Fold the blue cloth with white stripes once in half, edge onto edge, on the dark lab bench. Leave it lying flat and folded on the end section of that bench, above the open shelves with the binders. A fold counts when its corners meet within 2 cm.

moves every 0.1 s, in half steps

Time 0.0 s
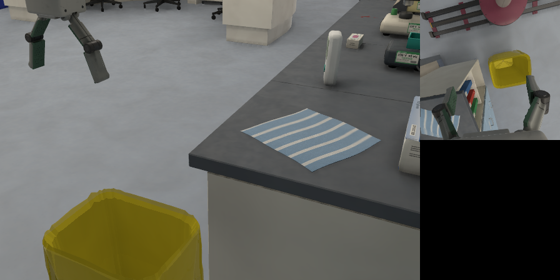C528 R445554413500600500413500550126e353435351

hold
B500495500
B501482500
B502466500
B502457501
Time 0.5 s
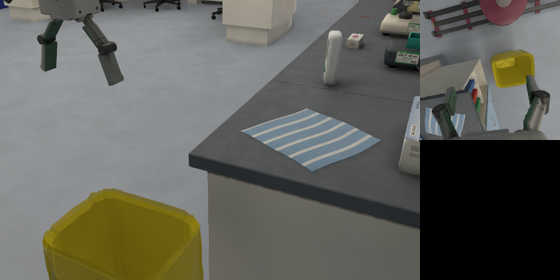C528 R453554408500600500413500550126e359435348

B502458501
B501470500
B500487500
hold
hold
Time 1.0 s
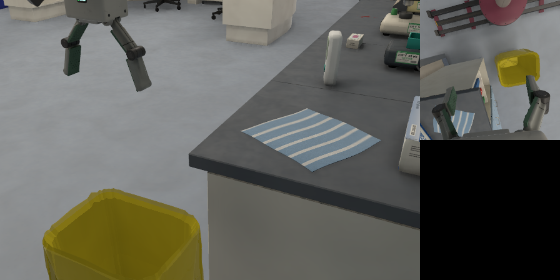C528 R462554404500600500413500550126e371435342

hold
hold
hold
hold
R518500504500494500500
R535500508500488500500
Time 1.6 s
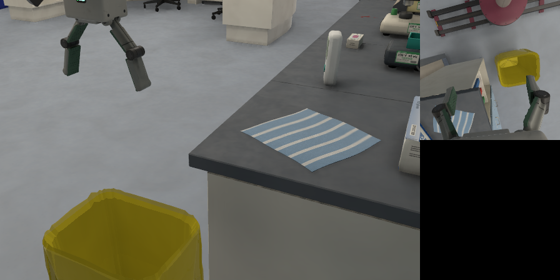C528 R463554404500600500413500549126e371435342

R565502516500480500500
R586502521500472500497
R607502527500466500500
R621502531500460500500
R629502532500458500500
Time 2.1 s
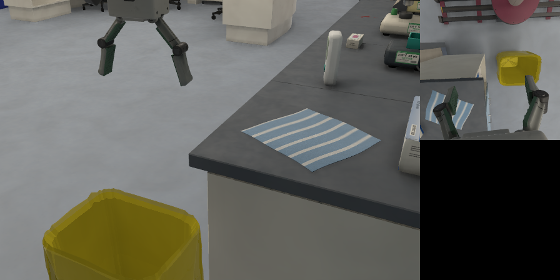C528 R480555408500600500405500532123e385437350

R633504533500456498500
R633504535500456498500
R635504533500456498496
R633504533500456498500
R635502533500456498500
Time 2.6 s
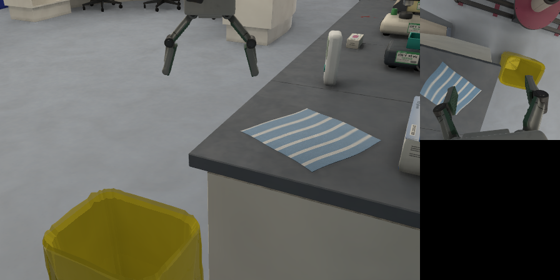C528 R506555415499600500400499502123e405444360

R633502533500456498500
R633502533500456498500
R633504535500456498500
R633504535500456498500
R635504533502458498500
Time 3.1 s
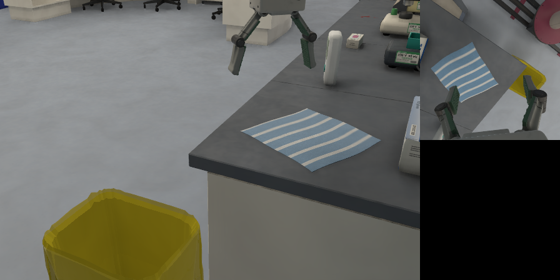C528 R533556421499600499404499471119e425456368

R633504533502458498500
R623502529502460498500
R609502528500464498500
R590502523500470498500
R570502519500478498500
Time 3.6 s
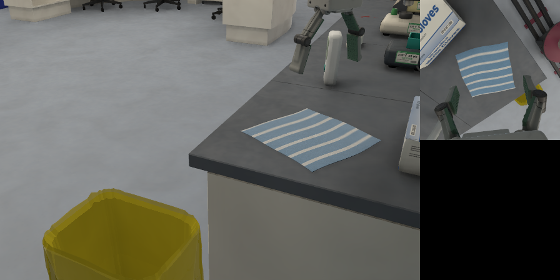C528 R557556427499600500415499447119e443474374

R545502512500486498500
hold
hold
hold
hold
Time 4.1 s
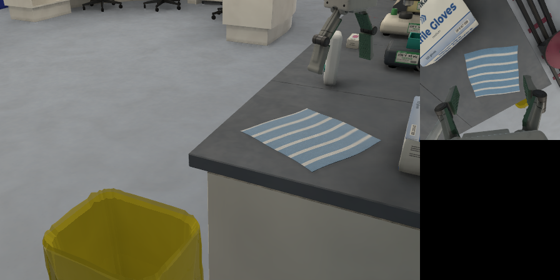C528 R563556429500600500419500442119e447479376

R498518500500500500495
R496540500500500500488
R496572498
R494596497500500500492
R493610495
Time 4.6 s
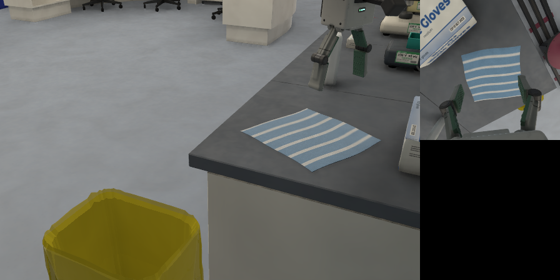C528 R562566428500600500419500442101e448480376

R491616495
R493608495
R493596495
R494574497500498500500
R496554498
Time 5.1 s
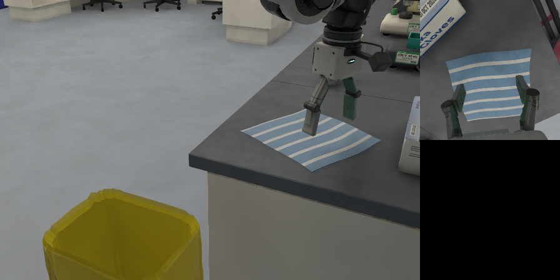C528 R561586427500600500419500441100e451485377

R498532500
hold
R498506500
hold
hold
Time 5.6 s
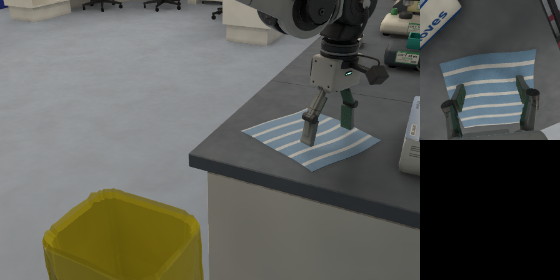C528 R560590427500600500419500441099e452486378

hold
R500502500
R500512498
R500520498502502500500
R500522498
hold
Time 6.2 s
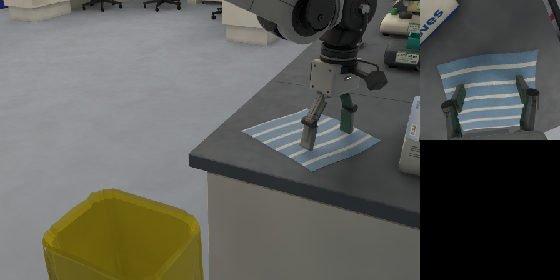C528 R560593427500600501419500441099e452487378

R500510500
hold
R500504500
R500504500
R493504505500496500500
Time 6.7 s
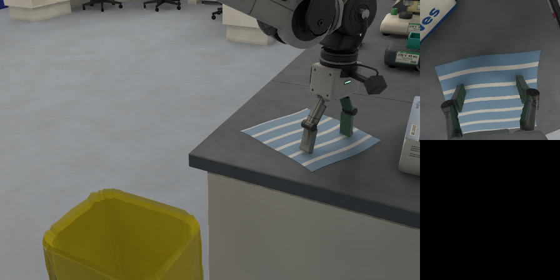C528 R560594427500600501419501442100e452488378

R485506510500494500500
R471506521500488500500
R458506529498482500500
R445506540500476500500
R434504548500472500500
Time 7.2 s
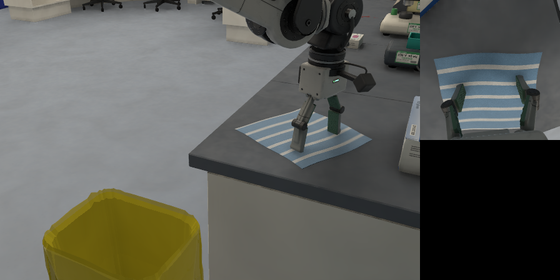C528 R556595430500600500423500436100e450485380

R427504551500470500500
R425504553500468500500
R423504555502468500500
R425504553502468500500
R429504550502470500500
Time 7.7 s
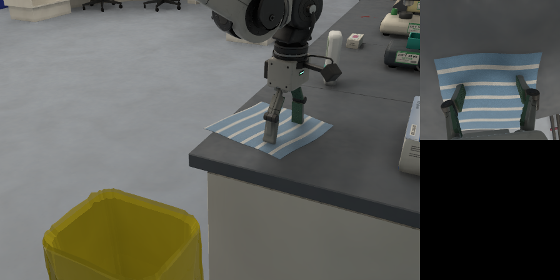C528 R541595440500600500438500421100e442479384

R438504545500474500500
R449504538500480500500
R460504529502484500500
R471504521502488500500
R480504516
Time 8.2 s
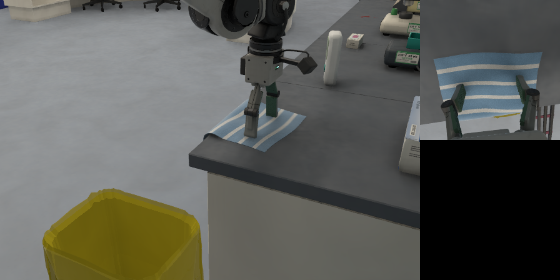C528 R530595448500600500452500412100e438476386

hold
R493504505502498500500
hold
hold
hold
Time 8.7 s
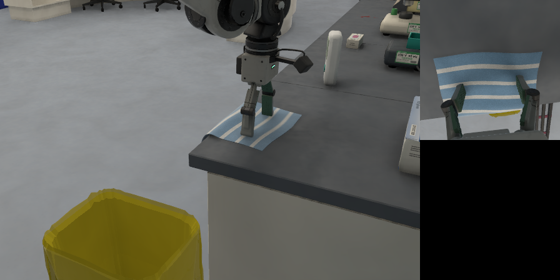C528 R529595449500600500454500411100e437475387

hold
hold
hold
R500504502500500500500
hold
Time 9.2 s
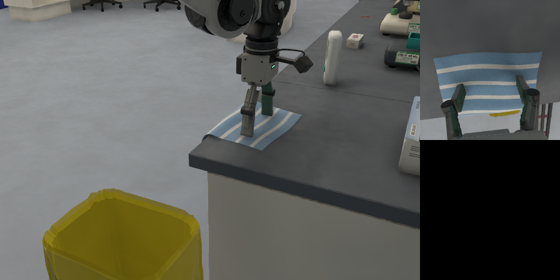C528 R529595449500600500454500411100e437475387

hold
hold
hold
hold
hold
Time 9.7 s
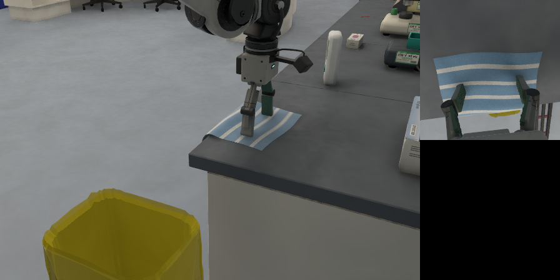C528 R529595449500600500454500411100e437475387

hold
hold
hold
hold
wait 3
R500504502502496500500
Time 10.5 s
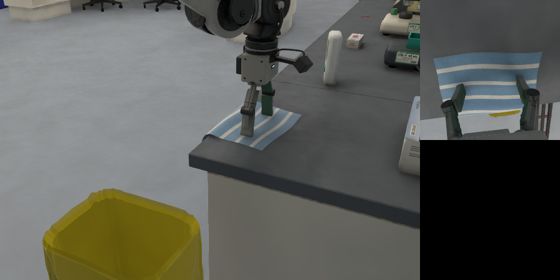C528 R529595449500600500454500411100e437475387

R498504504502494500500
R497504508500490500500
R495504509500486500500
R495504509500486500500
R495504507502488500500
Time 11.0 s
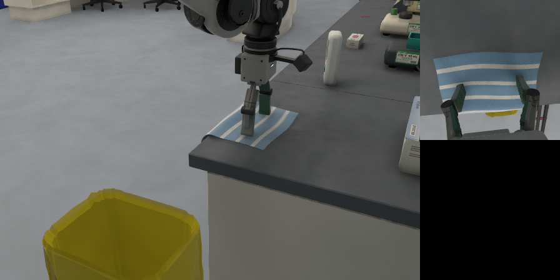C528 R528595450500600500460500408100e437475387

R497504506
hold
R500504504500498500500
hold
hold
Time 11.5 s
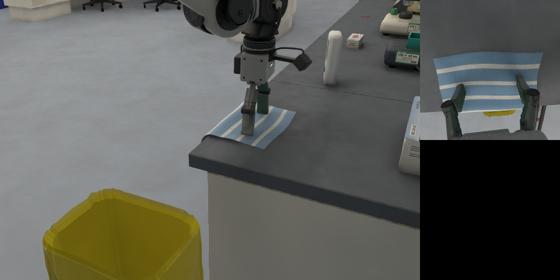C528 R528595451500600500463500407100e437475388

hold
R500490502
R498480502500502498500
R496464503497510490500
R489454505493518479500
R476452513486516468500
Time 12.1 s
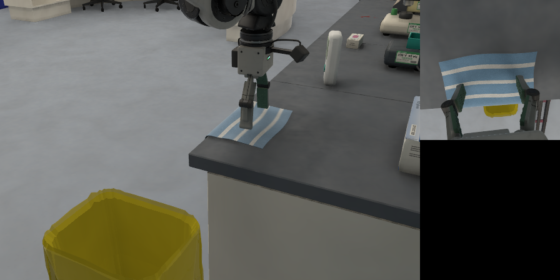C528 R527590451504600498459500409099e434472387

R461454519481510459500
R438464531477504455500
R420474541476502453500
R412488546476502453500
R410502547476500451500
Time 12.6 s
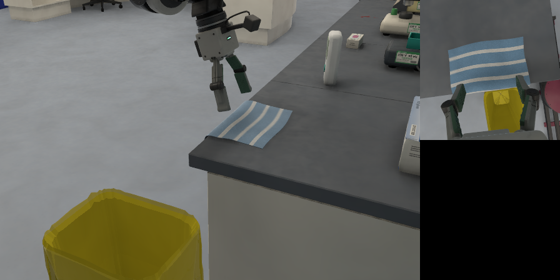C528 R515584457533593484455500411099e419463391

R416518544476500453500
R422532541476500453500
R433546534476500453500
R446560528476500453500
R459574519476502453500
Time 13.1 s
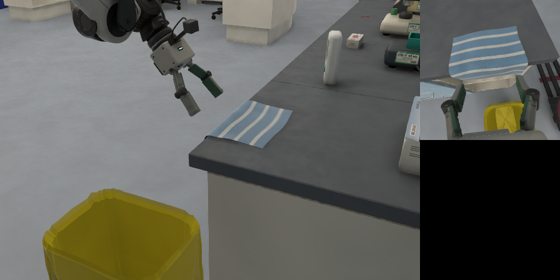C528 R500590465561574470455501411099e410468405

R472584515476502453500
R485588508476502453500
R494586503476502453500
R502582498476500453500
R509576495476500453500
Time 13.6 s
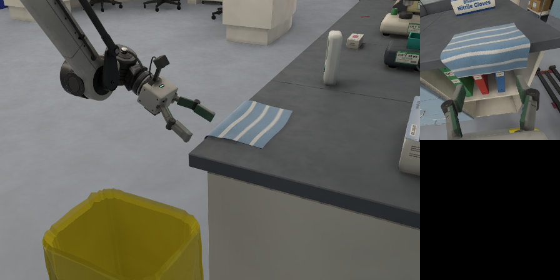C528 R497607466580544460455501411099e411490424

R515568492475500455500
R522560489475502455500
R524548487476502453500
R524536487477502455500
R517522490482500468500
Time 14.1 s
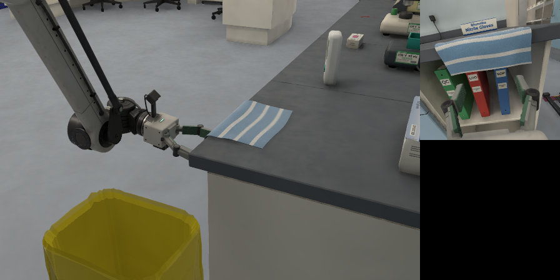C528 R501618464589510455455501411100e416517434

R509510493490500481500
hold
hold
hold
hold
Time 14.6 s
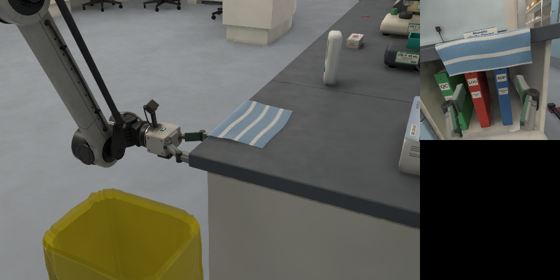C528 R502619463589500455455501411099e417524435

R530500486
R562500469498502502500
R590498453
R595494449
R571484462500500500500
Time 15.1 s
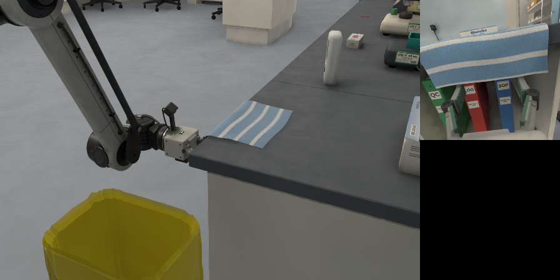C528 R516619457589500454454500411099e424524431

R535476480
R487470506
R450466526
R438460533
R442452529
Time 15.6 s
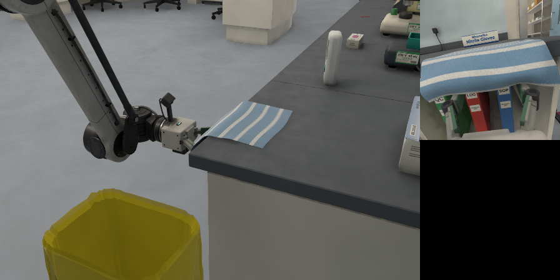C528 R511612459589500454454500411099e423519431

R455442523
R466432518
R478426513
R489422507
R509424495
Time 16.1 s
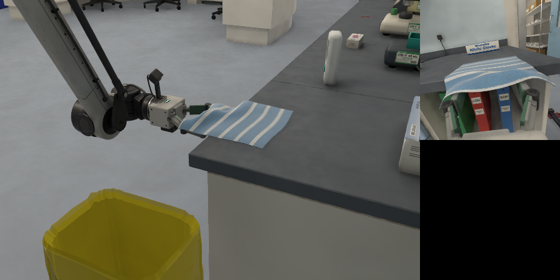C528 R506599462589501454454500411099e417507430

R526428485
R541438477501500504500
R548448474505500511500
R550460474511500522500
R547474476516500532500
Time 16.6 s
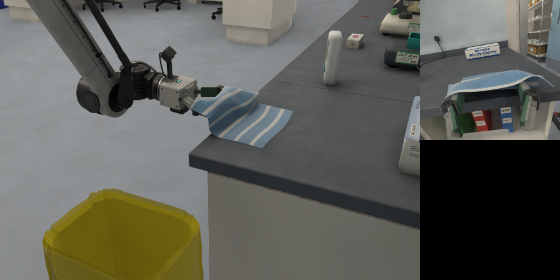C528 R514588457588509454454500411099e418494423

R541486479521500539500
R532496482523498543500
R526502487523498543500
R519504490525498545500
R517506492525500545500
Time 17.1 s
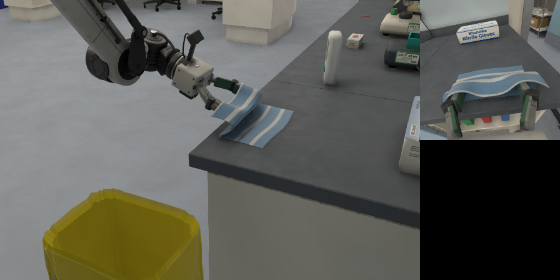C528 R520587454581541458454500411100e419481412

R513508492525500545500
R511508493523500545500
R509506495523498543500
R506502497516500530500
R504502499510500517500
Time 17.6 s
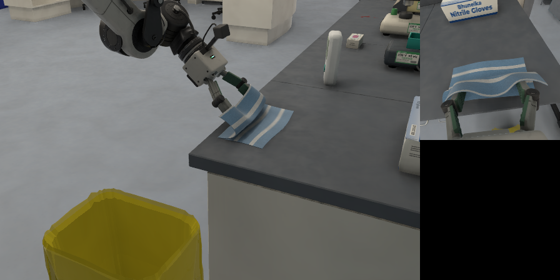C528 R522588453566566465454500411100e419472402

hold
hold
hold
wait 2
R500500498508498515500
R502502496515498528500
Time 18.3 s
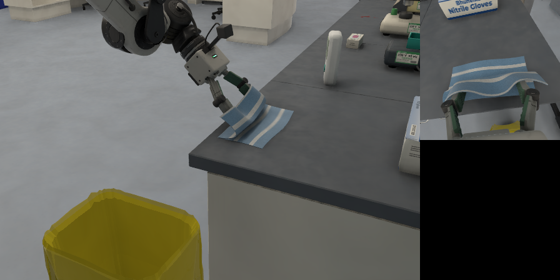C528 R523589453564569467454500411100e420471401

R507504495521498539500
R509506495523498543500
R509506495523500545500
R509504495525500545500
R506504497525500545500
